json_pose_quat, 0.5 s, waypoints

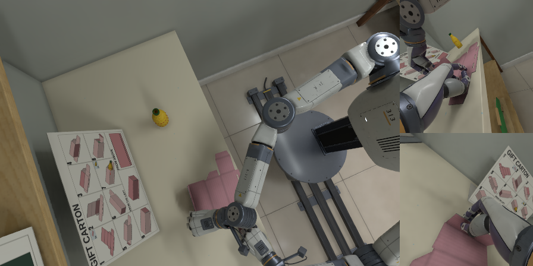R 767 51 54, 18 -1 -98, 98 -9 18, 0, tips 15 37 124, 21 50 125, 4 52 124, -13 51 122, -28 53 110. L 599 139 -15, 9 -37 -92, -23 90 -38, 0, tips 32 -78 94, 29 -110 121, 5 -40 64, -10 -37 59, -22 -37 55. Camera 692 -109 989, -6 -15 -99, -92 40 0
{"right": {"position": [0.767, 0.051, 0.054], "rotation": [0.065, 0.735, 0.672, 0.060], "gripper": 0.000, "thumb": [0.015, 0.037, 0.124], "index": [0.021, 0.050, 0.125], "middle": [0.004, 0.052, 0.124], "ring": [-0.013, 0.051, 0.122], "little": [-0.028, 0.053, 0.110]}, "left": {"position": [0.599, 0.139, -0.015], "rotation": [0.021, -0.120, 0.974, -0.193], "gripper": 0.000, "thumb": [0.032, -0.078, 0.094], "index": [0.029, -0.110, 0.121], "middle": [0.005, -0.040, 0.064], "ring": [-0.010, -0.037, 0.059], "little": [-0.022, -0.037, 0.055]}}

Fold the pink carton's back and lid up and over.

{"right": {"position": [0.779, 0.033, 0.053], "rotation": [0.063, 0.707, 0.702, 0.062], "thumb": [0.016, 0.049, 0.120], "index": [0.020, 0.045, 0.123], "ring": [-0.012, 0.049, 0.121], "little": [-0.028, 0.051, 0.109]}, "left": {"position": [0.604, 0.121, -0.003], "rotation": [0.028, -0.152, 0.972, -0.179], "thumb": [0.033, -0.078, 0.095], "index": [0.029, -0.107, 0.122], "ring": [-0.009, -0.037, 0.059], "little": [-0.021, -0.037, 0.055]}}
